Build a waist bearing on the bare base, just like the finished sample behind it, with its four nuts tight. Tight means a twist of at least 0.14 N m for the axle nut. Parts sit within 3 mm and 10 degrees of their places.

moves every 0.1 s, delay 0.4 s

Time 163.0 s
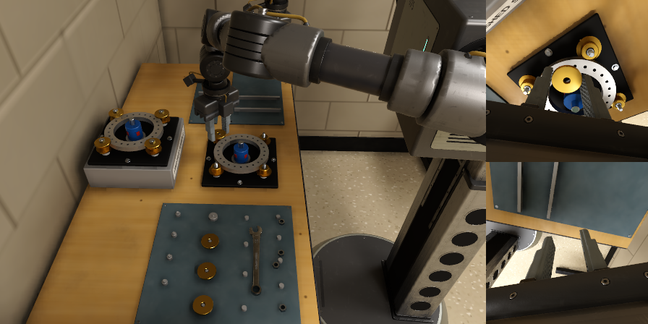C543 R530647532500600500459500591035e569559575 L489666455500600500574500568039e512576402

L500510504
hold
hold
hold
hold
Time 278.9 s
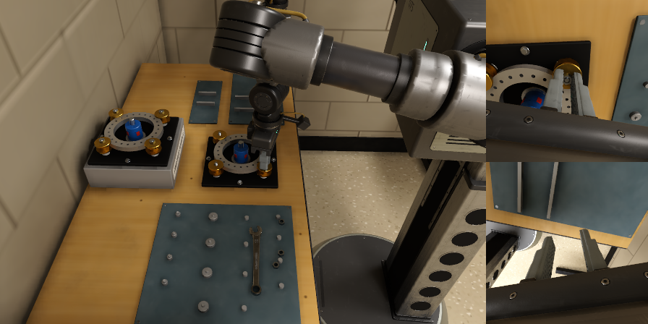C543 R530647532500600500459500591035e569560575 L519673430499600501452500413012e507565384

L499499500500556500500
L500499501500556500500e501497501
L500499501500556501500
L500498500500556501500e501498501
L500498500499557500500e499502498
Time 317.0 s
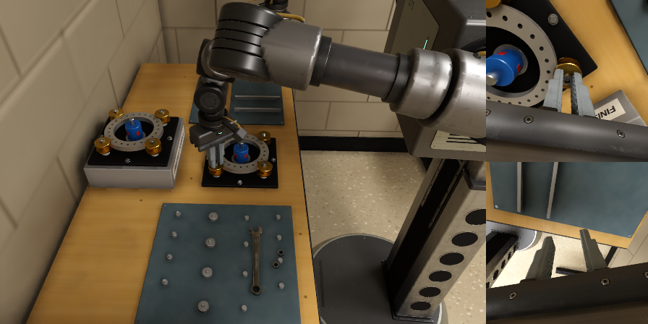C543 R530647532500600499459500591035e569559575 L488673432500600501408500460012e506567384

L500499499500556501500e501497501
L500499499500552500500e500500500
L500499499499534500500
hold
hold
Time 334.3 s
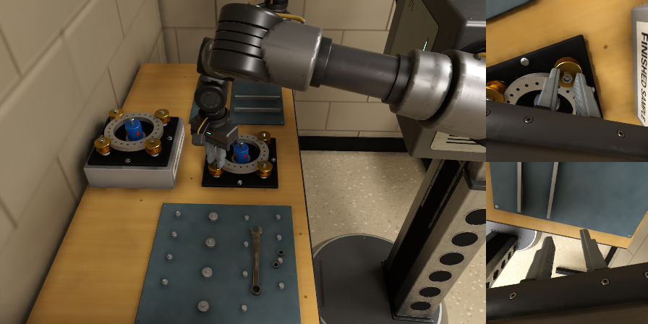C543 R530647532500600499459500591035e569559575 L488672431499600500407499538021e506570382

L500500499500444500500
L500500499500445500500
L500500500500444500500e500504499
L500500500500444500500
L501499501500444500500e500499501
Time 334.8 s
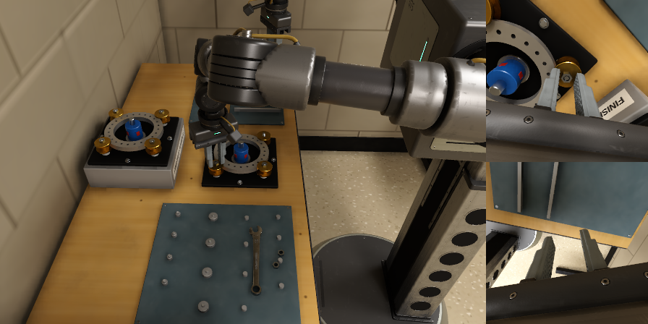C543 R530647532500600499459500591035e569559575 L488673431500600500419500442021e505578378

L501499500500444500500e500499501
L500500500500444500500e500497502
L500501500501444500500e500501500
Re501502500 L500501500500444499500e500500500
L500499500500444500500e500498501
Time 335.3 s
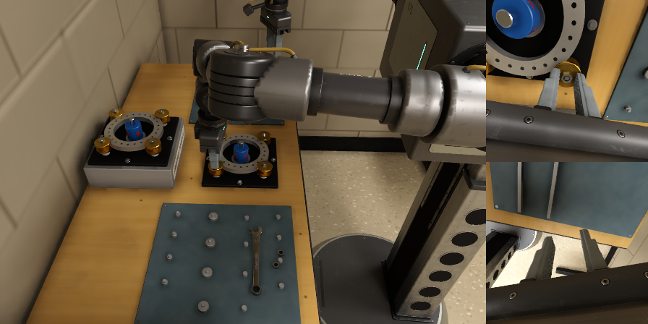C543 R530647532500600499459501591035e569559575 L488672431499600500505500400021e504579378

L501501500500444500500e500500500
L500497500501444500500e500499499
L500500499500444499500e500501499
L500500500500444500500e500498501
L501502500500444500500e500502500
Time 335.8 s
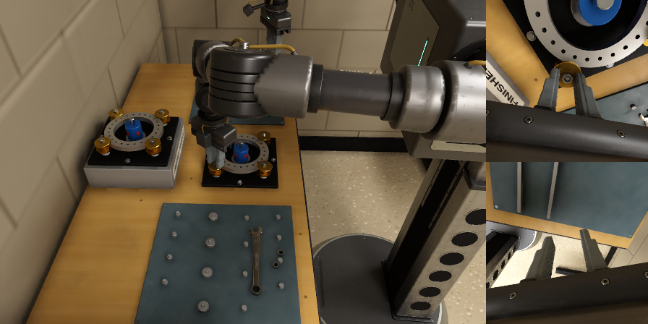C543 R530647532500600499459500591035e569560575 L488673431499600500587500451021e505579378

L500498501500444500500e500498499
Re499498500 L501500499500444499500e500502499
L500499499501444500500
L499499500501456500500
L501503499500477500500
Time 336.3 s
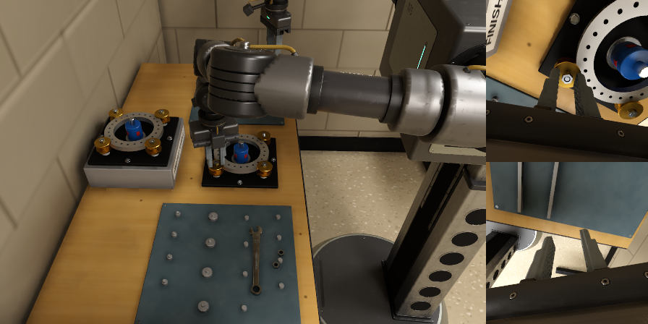C543 R530647532500600499459500591035e570561575 L488672431499600500588500548021e505579378

L500500500
hold
hold
L500500500500500500479
hold
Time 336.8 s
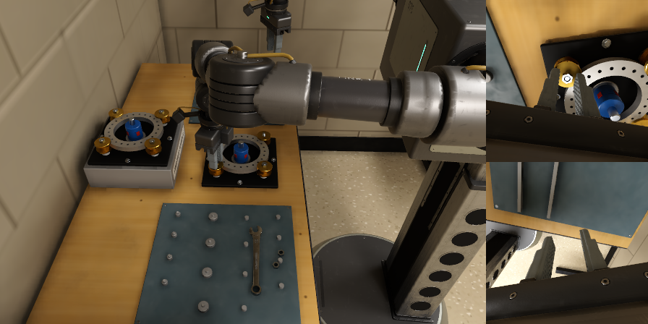C543 R530647532500600500459500591035e569560575 L488673431499600500536500593021e504582377

hold
hold
hold
hold
hold
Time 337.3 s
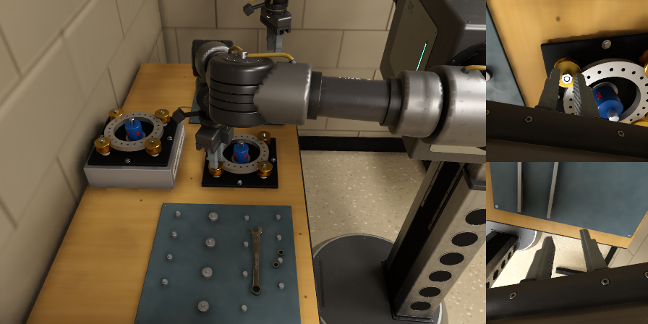C543 R530647532500600500459500591035e569560575 L488672431499600500536500593013e504582377

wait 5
L500500499500522500500e500492502
Re500500500 L500500499500545500500
L500500499500556500500e501486505
Re501503500 L500500499499556500500
L500500499499557500500e502484507
L500500499500556501500
L500500499500556501500
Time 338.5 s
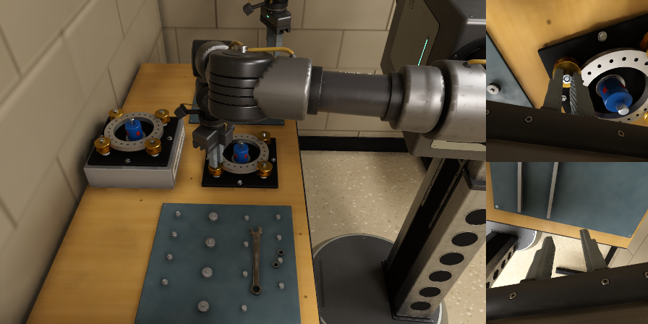C543 R530647532500600500459500591035e569559575 L488673431500600501570500572012e504579378

L500500499499556501500e503485509
L500500499499556501500
L500501499499556501500
L500500499500556500500
L500500499500556500500e501495504
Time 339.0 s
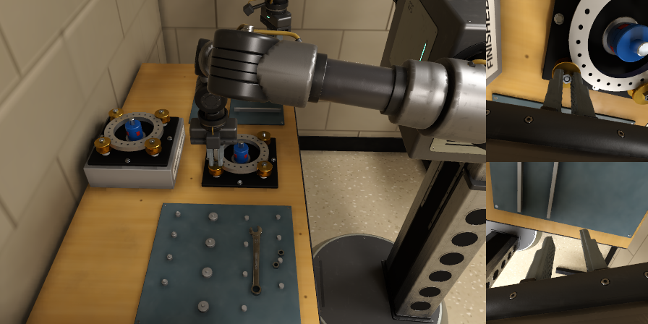C543 R530647532500600499459500591035e569560575 L488673431500600501598500479012e506572381

L500500499500556500500e500499501
L500500500500557501500e500501500
L500500499500556501500e501499501
L500500499500556501500e500500500
L500500499500556500500e499502499
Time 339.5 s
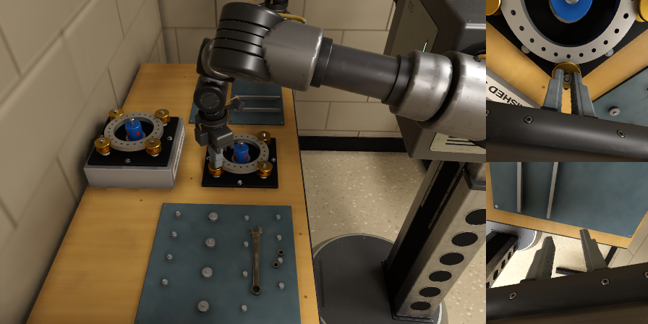C543 R530647532500600499459500591035e569559575 L488673431500600501535500406012e507567383

L500500499499556500500e500501500
L500500499500556500500e500501500
L500500499500555500500e500499501
L500500500500555500500e500499501
L500500500500556500500e500500500
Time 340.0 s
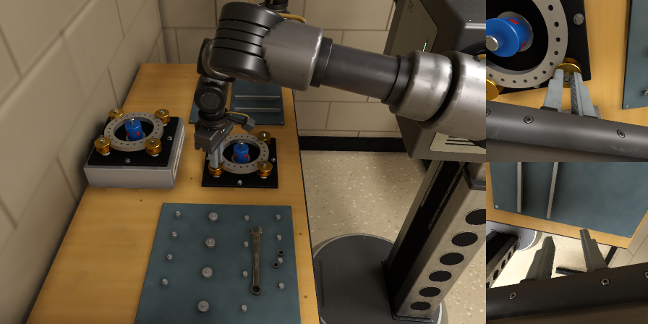C543 R530647532500600499459500591035e569560575 L488673431500600501439500421012e507567383

L500500500500556501500e500499501
L500500500500556501500e500500500
L500500499500556500500e500502499
L500500499500553500500e500501500
L500500499499533500500
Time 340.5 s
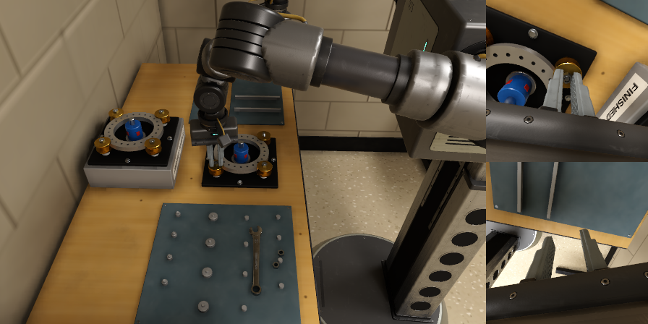C543 R530647532500600500459500591035e569559575 L488673431500600500400500509012e507567383

L500500499499513500500
hold
L500500499500500500500
hold
L500500499500500500514
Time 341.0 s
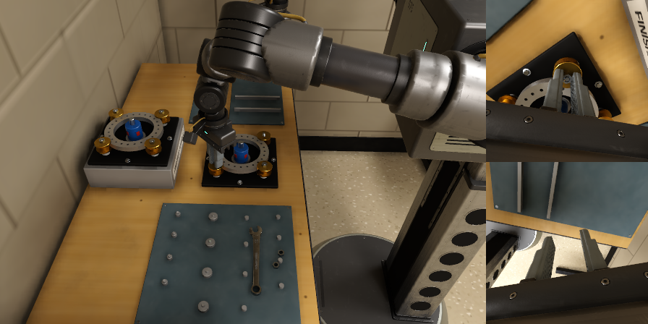C543 R530647532500600499459500591035e569559575 L488673431500600500437499578012e507567384

L500500499500500500509
hold
hold
L500499501
hold
L500499500500487500500
